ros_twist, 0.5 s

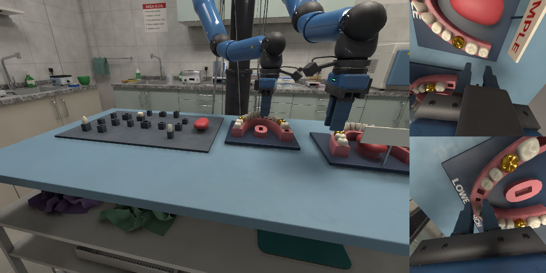R 500 139 967, 0 0 -100, 98 -20 0, 21. L 690 295 995, 0 0 -100, 100 0 0, 27. Base. Camera 1211 76 1151, -90 -21 -38, -22 97 0

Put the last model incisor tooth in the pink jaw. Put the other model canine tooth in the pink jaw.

right_twist: {linear: {x: 0.006, y: -0.015, z: 0.055}, angular: {x: 0.00, y: 0.00, z: 0.14}}
right_gripper: {position: 0.032}
left_twist: {linear: {x: 0.000, y: 0.000, z: 0.000}, angular: {x: 0.00, y: 0.00, z: 0.00}}
left_gripper: {position: 0.027}
cmd_vel: {linear: {x: 0.000, y: 0.000}, angular: {z: 0.000}}
